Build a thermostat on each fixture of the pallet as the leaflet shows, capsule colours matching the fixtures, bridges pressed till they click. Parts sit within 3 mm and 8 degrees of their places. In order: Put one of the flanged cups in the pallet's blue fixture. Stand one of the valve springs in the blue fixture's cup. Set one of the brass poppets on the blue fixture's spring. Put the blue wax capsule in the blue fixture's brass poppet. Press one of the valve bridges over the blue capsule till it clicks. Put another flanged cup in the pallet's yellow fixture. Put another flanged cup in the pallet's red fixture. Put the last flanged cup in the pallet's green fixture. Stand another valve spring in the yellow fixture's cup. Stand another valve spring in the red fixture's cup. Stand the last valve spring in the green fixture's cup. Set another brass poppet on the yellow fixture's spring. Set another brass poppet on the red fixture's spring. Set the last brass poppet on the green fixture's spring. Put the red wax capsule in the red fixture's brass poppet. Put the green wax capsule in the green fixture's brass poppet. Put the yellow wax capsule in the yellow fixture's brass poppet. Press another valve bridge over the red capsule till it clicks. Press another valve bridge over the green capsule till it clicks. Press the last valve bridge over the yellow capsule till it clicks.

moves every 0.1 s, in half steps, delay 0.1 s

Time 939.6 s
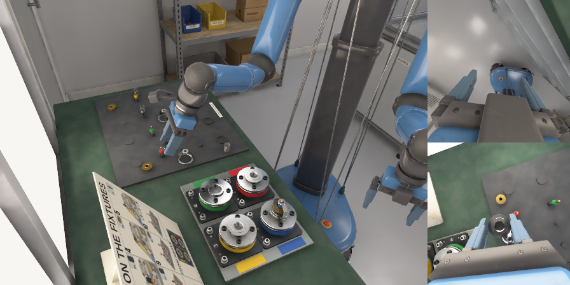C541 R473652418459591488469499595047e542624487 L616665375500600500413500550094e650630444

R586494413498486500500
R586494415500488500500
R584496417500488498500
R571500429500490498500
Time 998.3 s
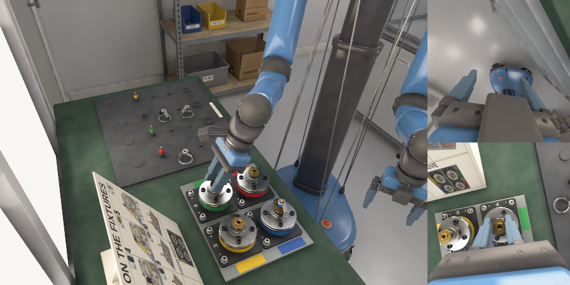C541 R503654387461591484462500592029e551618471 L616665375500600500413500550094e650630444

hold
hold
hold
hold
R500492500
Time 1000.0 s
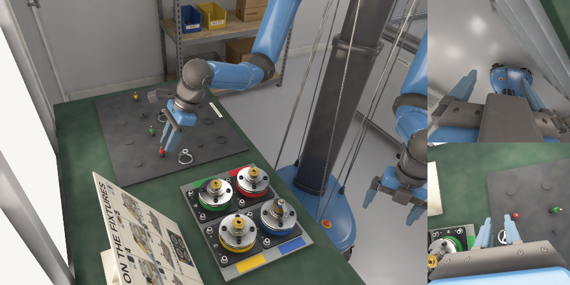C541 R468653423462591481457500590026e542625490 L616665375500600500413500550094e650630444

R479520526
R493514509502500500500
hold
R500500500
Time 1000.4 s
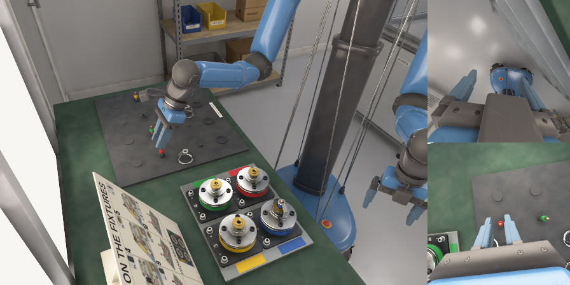C541 R462658430462591481456500590026e541626494 L616665375500600500413500550094e650630444

R500500500
hold
hold
hold
hold
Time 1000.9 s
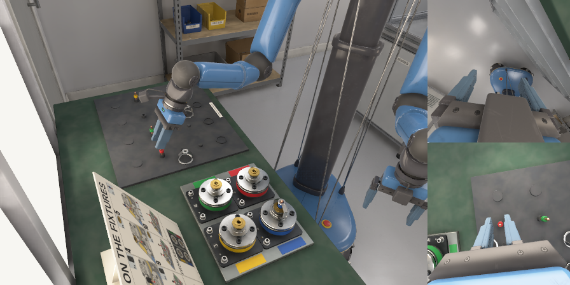C541 R462658430462591482456500590026e541626494 L616665375500600500413500550094e650630444

R500506500
R498514502
R498522502
R500528502
R500526502
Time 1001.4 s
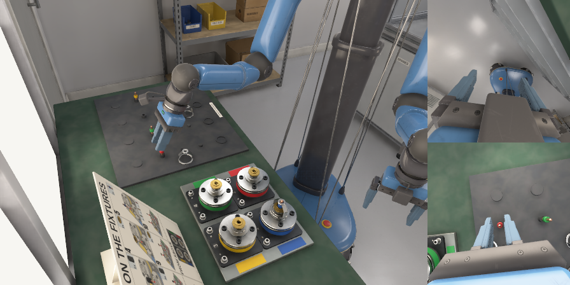C541 R462661430462591482456499590026e541626494 L616665375500600500413500550094e650630444

R500518500500500500474
hold
hold
hold
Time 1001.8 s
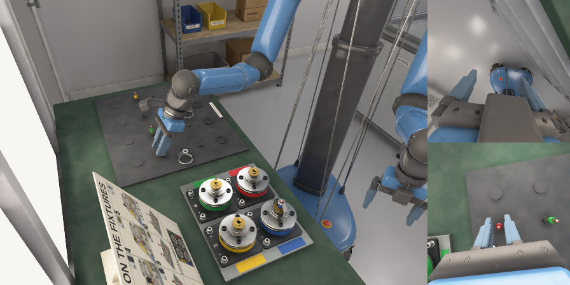C541 R462665430462591482456500590026e542626494 L616665375500600500413500550094e650630444

hold
hold
R500498500
R500486500
R502472500
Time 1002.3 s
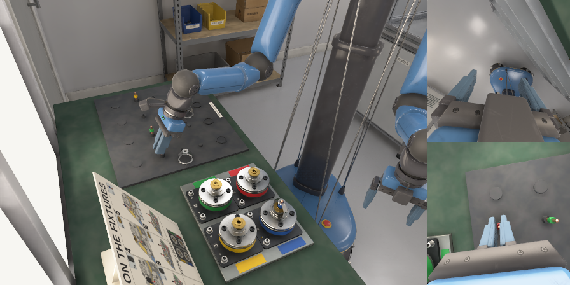C541 R462665430462591482456500590012e542626495 L616665375500600500413500550094e650630444

R512454497
R525442489500498500500
R550448475
R577460462500498500500
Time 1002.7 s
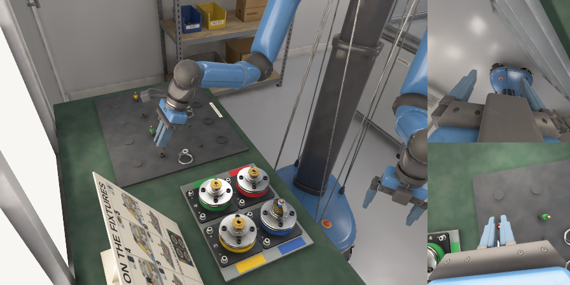C541 R465656429462591481455500589012e542626493 L616665375500600500413500550094e650630444

R594472456500496500500
R604480451500496500500
R605484449500496500500
R604484451500496498500
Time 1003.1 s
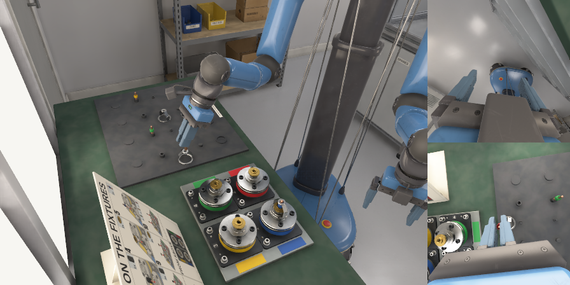C541 R485649420462590480453499588012e549627492 L616665375500600500413500550094e650630444

R606484451500496498500
R605484449500496498500
R603482449500496500500
R600484452500494500500
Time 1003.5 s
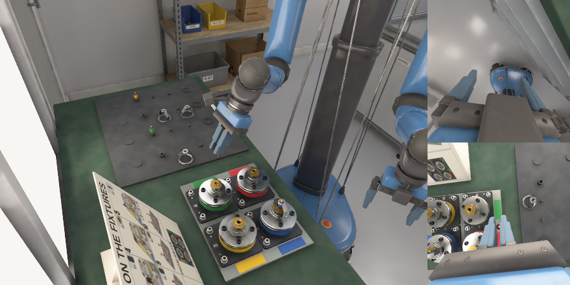C541 R508645409463590479451500587012e555627488 L616665375500600500413500550094e650630444

R584492459
R563498470500498498500
R538504482500498498500
R517508492
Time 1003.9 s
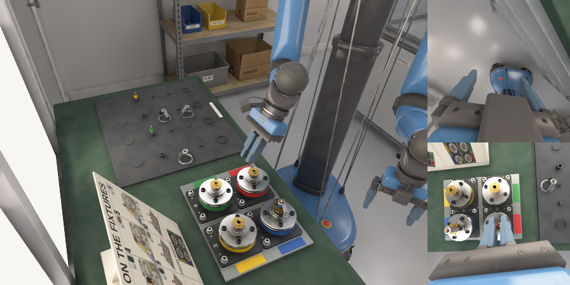C541 R527643400463590479448499586012e561626483 L616665375500600500413500550094e650630444

R506508497
hold
hold
hold
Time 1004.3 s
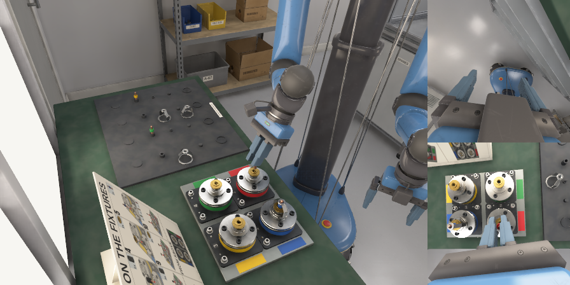C541 R529644399464591478448500585012e561626483 L616665375500600500413500550094e650630444

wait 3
R500508500
R498516500
R498522500
R500526500
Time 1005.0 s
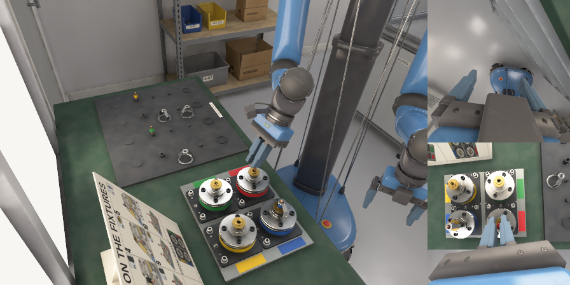C541 R529646399464591478448500585012e561626483 L616665375500600500413500550094e650630444

R500524502
R500518502
R500508500
hold
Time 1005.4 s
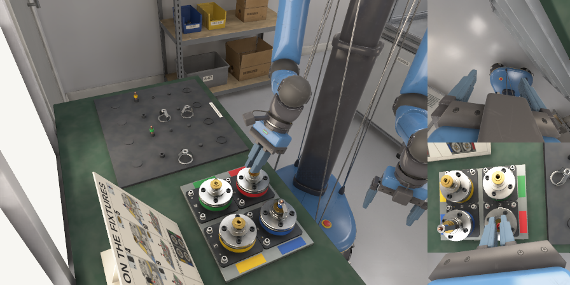C541 R529651399464591478448500585012e562627485 L616665375500600500413500550094e650630444

hold
R500502500500500500512
hold
hold
hold
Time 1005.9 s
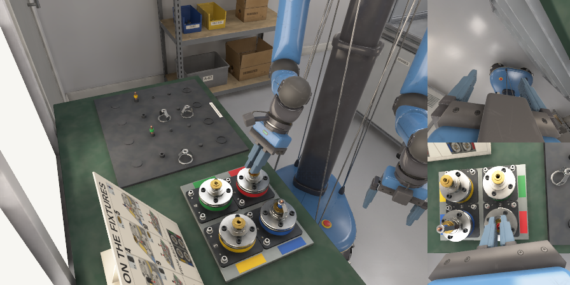C541 R529652399464591478448500585012e562627485 L616665375500600500413500550094e650630444

R500496500
R500486500
R500472502
R493458507
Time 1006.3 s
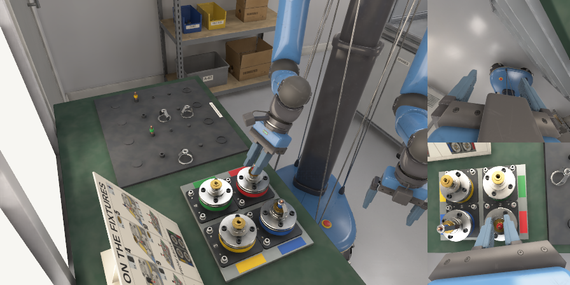C541 R529651399464591478448500585024e562627485 L616665375500600500413500550094e650630444

R483452514500502500503
R463468528500504500500
R440488544500508500500
R421504558500510500500
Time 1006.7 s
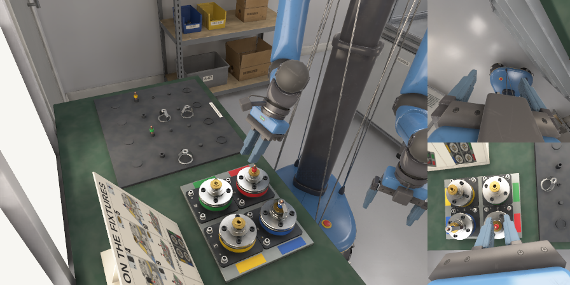C541 R525642402463591478449500586024e560626484 L616665375500600500413500550094e650630444

R408512565500510500503
R404516570500510500500
R405514572500510502500
R406514570500510502500
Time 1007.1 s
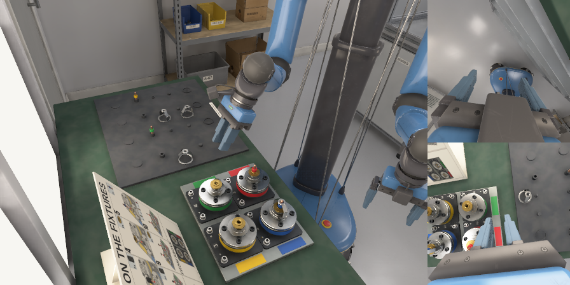C541 R505644416462591481456501590027e555629492 L616665375500600500413500550094e650630444

R406514570502512500500
R406516570502512500500
R404516570500510502500
R404516570500510502500
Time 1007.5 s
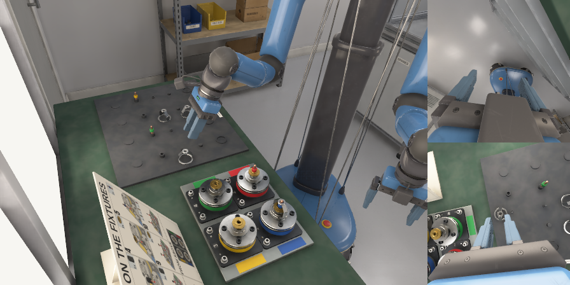C541 R484648431461591485463500593027e551629497 L616665375500600500413500550094e650630444

R406514570500510502500
R408514567500510500500
R412514565500510500500
R429520551500508502500
